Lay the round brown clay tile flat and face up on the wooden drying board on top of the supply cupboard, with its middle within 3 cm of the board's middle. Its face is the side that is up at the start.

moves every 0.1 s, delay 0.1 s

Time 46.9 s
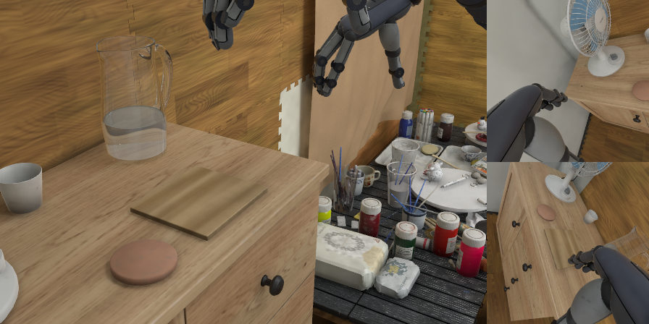C527 R542571449500600500402500480096t515488623i521606624m504606625r487607622l472604602e621563495 L507528361500600500598500520096t515512623i521394624m504394625r487393622l472396602e579501304

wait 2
Ri501500500r500489501l500498501
Ri502500500m501500500r500458494l502476507
Rm502500500r502436467l506446496
Rr503448447l507438468
Ri501500500r502475456l504461454
Rl502488462
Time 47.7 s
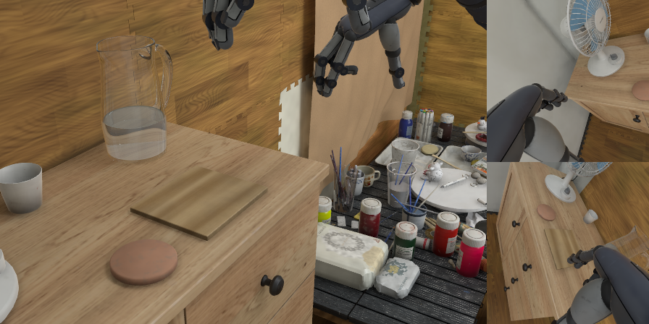C527 R542571449500600500402500480096t515488623i523606624m506606625r490540581l478542588e621563495 L507528361500600500598500520096t515512623i521394624m504394625r487393622l472396602e579501304

hold
Rr500501495l501500494
Rl500500498e498505498
Re495512495
Re492517492
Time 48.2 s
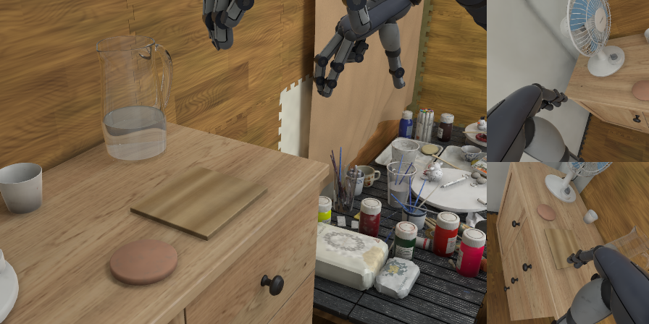C527 R542572449500600500402500480096t515488623i524605624m506606625r490540567l479539560e620565494 L507528361500600500598500520096t515512623i521394624m504394625r487393622l472396602e579501304

Re491518490
Re490519489
R500500499e490516490
R497501497
R493501496
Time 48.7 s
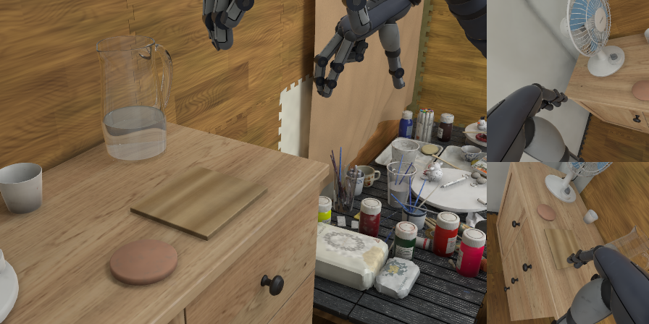C527 R541572449500600500402500479096t515488623i524605624m506606625r490540567l478539560e616573490 L507528361500600500598500520096t515512623i521394624m504394625r487393622l472396602e579501304

R488503494
R483505490
R478507487
R475508484
R471511482e479484500
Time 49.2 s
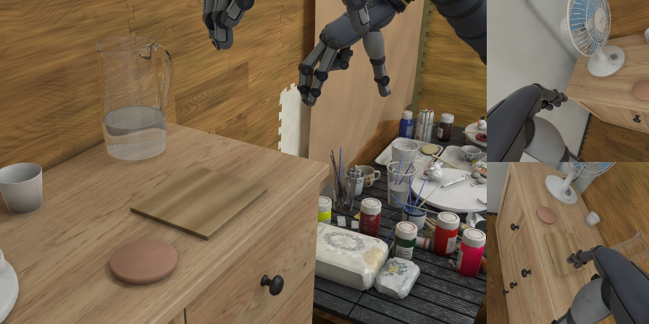C527 R531575443501600500402501479096t515488623i524605624m506606625r490540567l478539560e610565492 L507528361500600500598500520096t515512623i521394624m504394625r487393622l472396602e579501304

R468513481
R464515479
R462516477e464518476
R460515474
R459514473
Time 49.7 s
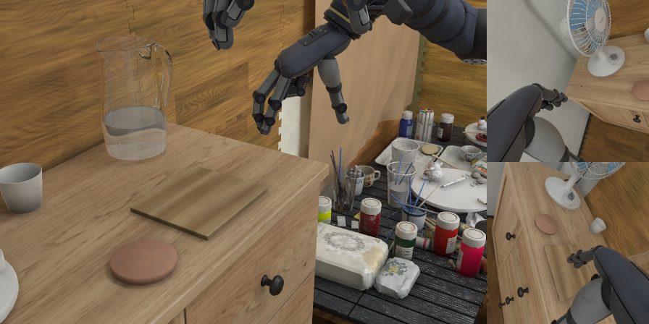C527 R515582434501600500402501480096t515488623i524605624m506606625r490540567l478539560e592568483 L507528361500600500598500520096t515512623i521394624m504394625r487393622l472396602e579501304

R458514473
R457515474
R457515474
R458515474
R461515474
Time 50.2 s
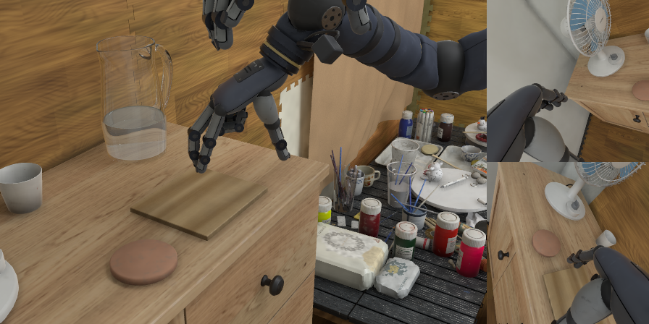C527 R492590420501600500402501479096t515488623i524605624m506606625r490540567l478539560e575574464 L507528361500600500598500520096t515512623i521394624m504394625r487393622l472396602e579501304

R463514475
R464514477
R467513479
R471513481
R474512483
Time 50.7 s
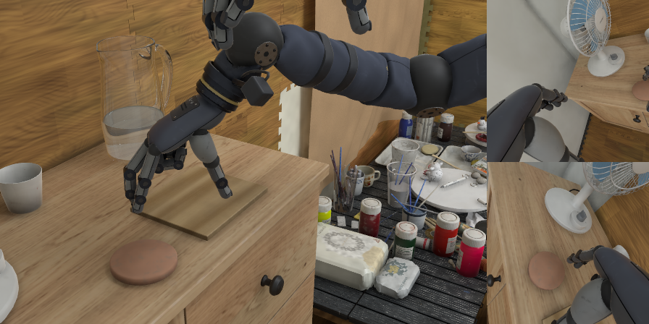C527 R473597408501600500402501479096t515488623i524605624m506606625r490540567l478539560e563572447 L507528361500600500598500520096t515512623i521394624m504394625r487393622l472396602e579501304

R478510485
R482507488
R488504492
R493502495
hold
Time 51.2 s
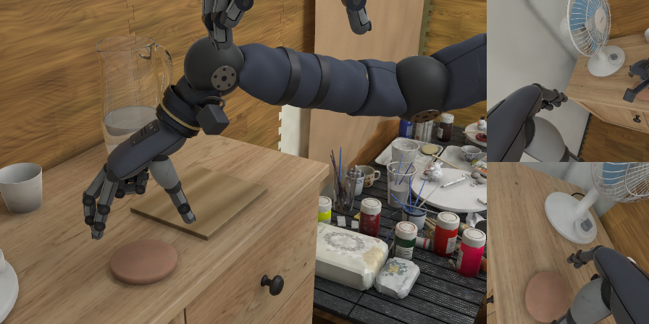C527 R463601402500600500402500479096t515488623i524605624m506606625r490540567l478539560e559569438 L507528361500600500598500520096t515512623i521394624m504394625r487393622l472396602e579501304

hold
R500502500
R500505501
R500509500
R500512500
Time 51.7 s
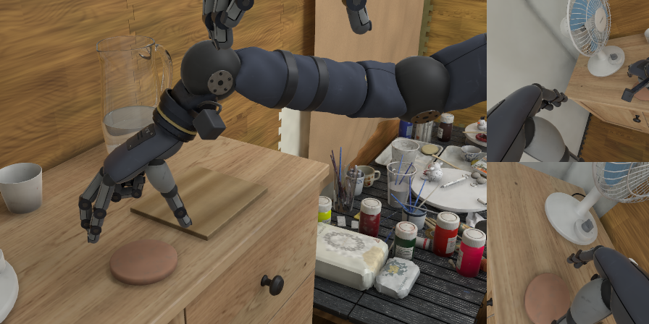C527 R463604402500600500402500480096t515488623i524605624m506606625r490540567l478539560e559570437 L507528361500600500598500520096t515512623i521394624m504394625r487393622l472396602e579501304

R500515500
R500517500
R500518500
R500516499
R501511500
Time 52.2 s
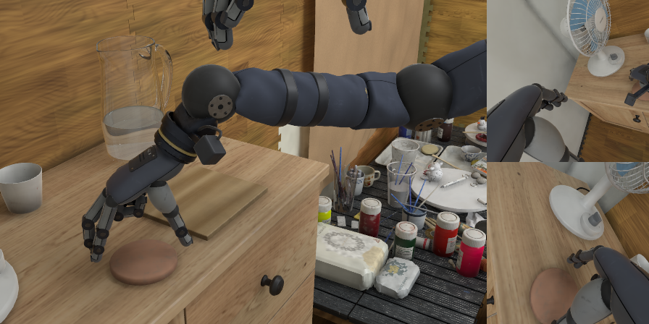C527 R463611402500600500402500479096t515488623i524605624m506606625r490540567l478539560e560573436 L507528361500600500598500520096t515512623i521394624m504394625r487393622l472396602e579501304

R501507501
R500503501
R500501500
hold
hold
R500501500
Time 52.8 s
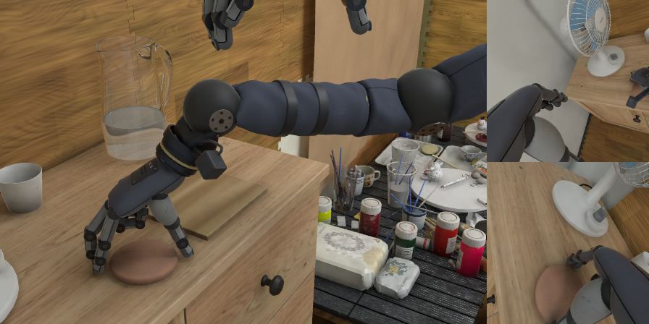C527 R463614402500600500402500479096t515488623i524605624m506606625r490540567l478539560e561574436 L507528361500600500598500520096t515512623i521394624m504394625r487393622l472396602e579501304

R499501499
R499501499
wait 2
Rt500504501i500493501m500496500
Ri500492501m500495500
Rt500504501i500493501m500495500
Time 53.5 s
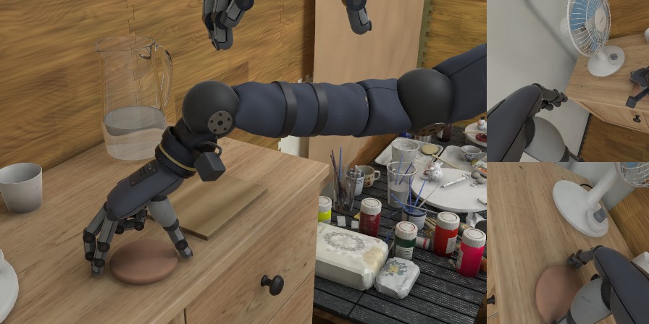C527 R463615402500600500402500479096t515491624i524599625m506603625r490540567l478539560e561574436 L507528361500600500598500520096t515512623i521394624m504394625r487393622l472396602e579501304

Rt500507501i500495500m500495500
Ri500495500m500495500
Rt500503500m500495500
Rt500498500i500501500m500495500
Rm500495500
Rm501495500
Rt500503500i500498500m501499500
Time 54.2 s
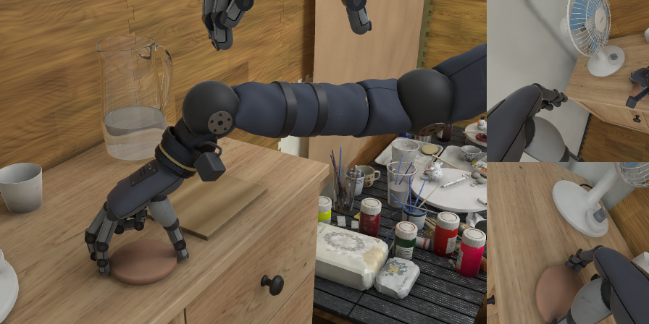C527 R463615402500600500402500479088t515493624i524596625m506595625r490540567l478539560e561574436 L507528361500600500598500520096t515512623i521394624m504394625r487393622l472396602e579501304

Rt500508501i500496500m500498500r500500498l501500499
Rt500512502i500494501m500496501r500500497l501500497
Rm500495501
Rt500511501i500494500m500493500r500500497l501500497
R500499500r500500497l501500497
R501497500t500510501
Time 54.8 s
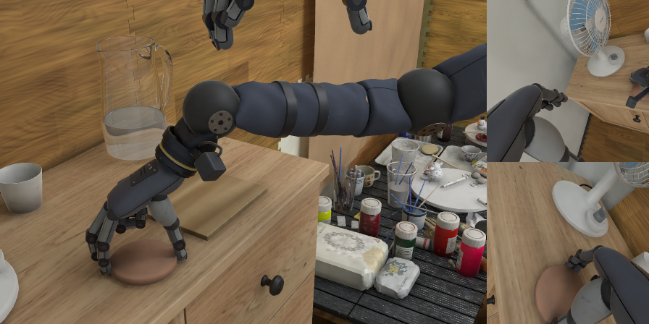C527 R463615402500600500402500480084t515495624i524593625m506595625r490540563l479539556e561574436 L507528361500600500598500520096t515512623i521394624m504394625r487393622l472396602e579501304

R501494500i499495501r500500497l500500498
R501490500t500511502r500500497l500500498
R500487500
R500487501r500501497l500501498
R500488501
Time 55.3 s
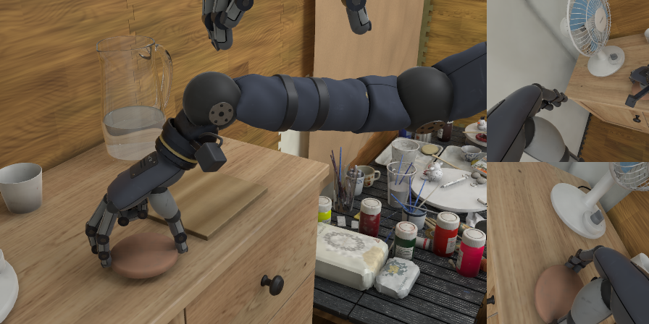C527 R463610402500600500402500480084t515495625i524593626m506594625r490540559l479540553e560573437 L507528361500600500598500520096t515512623i521394624m504394625r487393622l472396602e579501304

R500489500
R500491499
R500493499r500501499l500501499
hold
hold
